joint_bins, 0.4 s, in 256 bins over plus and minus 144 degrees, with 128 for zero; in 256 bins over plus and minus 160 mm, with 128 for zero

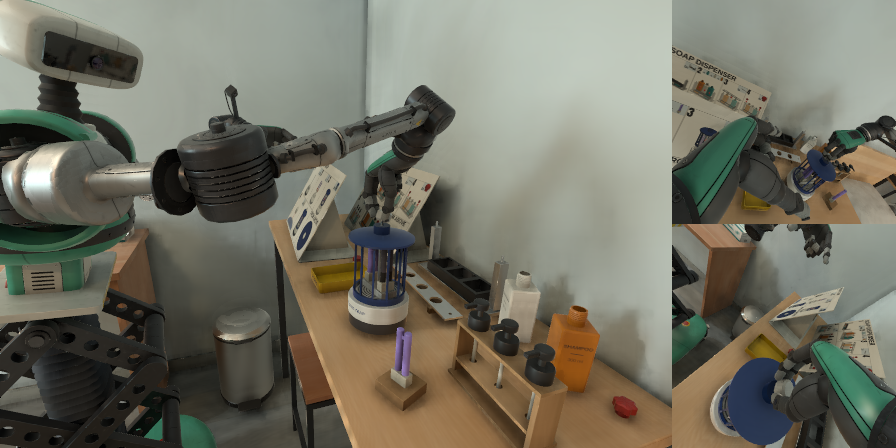R joints 104 44 -82 57 123 -92 -72, 583 -261 249, -1 0 -100, 2 100 0, 19, tips 15 29 124, 23 60 124, 7 67 126, -11 43 56, -22 42 51. L joints 45 44 -18 128 -113 59 -99, 487 50 352, 5 -93 -37, -100 -5 -2, 72, tips 15 12 123, 15 -106 124, 6 -44 74, -10 -40 67, -21 -39 60. Torso joints 231. Camera 211 -812 442, 42 85 -31, 90 -44 0

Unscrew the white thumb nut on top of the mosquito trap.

128 128 128 128 128 128 128 13 128 128 128 128 129 129 128 128 128 128 128 129 128 128 129 128 128 128 128 128 128 128 190 128 128 128 128 128 128 128 128 128 128 128 128 128 128 128 128
